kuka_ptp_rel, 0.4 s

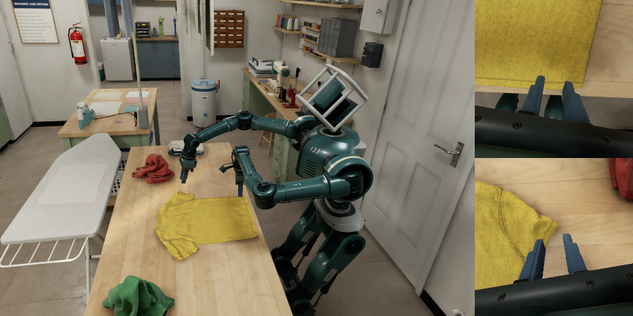R joints 96 30 -108 60 96 -67 19, 650 -246 960, 25 1 -97, 17 -98 3, 28. L joints 77 -4 -82 84 77 -97 76, 385 -111 949, -1 0 -100, -18 -98 0, 28. Torso joints 413. Base. Camera 639 1154 1790, -16 -88 -46, -99 17 2

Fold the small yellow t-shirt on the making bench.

R: PTP_REL {A1 -5.84, A2 -4.88, A3 0.44, A4 -6.60, A5 -1.90, A6 3.74, A7 8.06}
L: PTP_REL {A1 -3.62, A2 -7.65, A3 -2.90, A4 -11.15, A5 -4.15, A6 3.94, A7 5.99}
SET_torso({t1 10.3})
